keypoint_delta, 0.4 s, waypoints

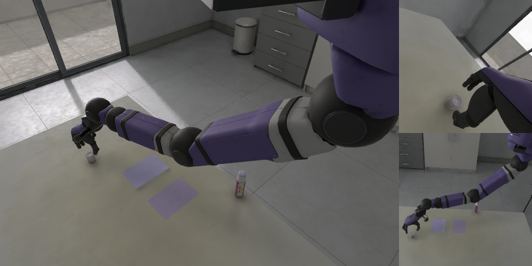R -404 700 695, 1 100 -1, -86 1 51, 59, tips 15 10 122, 24 84 123, 6 85 123, -8 32 78, -19 32 71. Base. Camera 771, 0 67 74, 100 0 0

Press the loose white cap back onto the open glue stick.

R497525499494501507508500498t500504500i500496500m500495500r499500500l500500501 B500500500
